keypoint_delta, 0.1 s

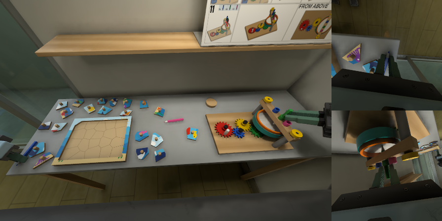R 438 340 248, -70 48 53, -61 0 -80, 16. L -548 464 136, 0 100 0, -100 0 9, 11. Base. Head -3 52. Camera 1236, 0 78 62, 100 0 0

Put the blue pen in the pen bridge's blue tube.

R500496501497499496503499503 L499495500512501499490501501 B500500500 E499500
